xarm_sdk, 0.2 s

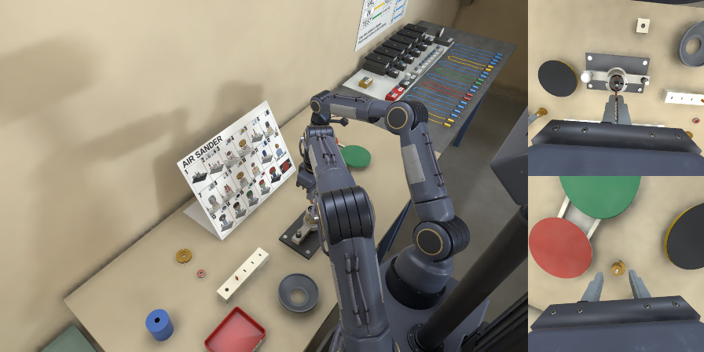R 579 -405 62, 0 0 -100, -65 76 0, 46. L 421 -117 167, 0 0 -100, 1 100 0, 2. Base. Camera 89 508 969, 44 -54 -72, -77 -63 -1
right.set_servo_cartesian([579.0, -404.6, 61.9, -179.9, -0.1, -139.6])
right.set_gripper_position(357)
left.set_servo_cartesian([421.2, -116.7, 167.1, -180.0, 0.0, 179.4])
left.set_gripper_position(16)
base.move(0.0, 0.0, 0.0)

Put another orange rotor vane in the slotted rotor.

left.set_servo_cartesian([420.3, -115.1, 162.8, -180.0, 0.0, 179.9])
left.set_gripper_position(2)
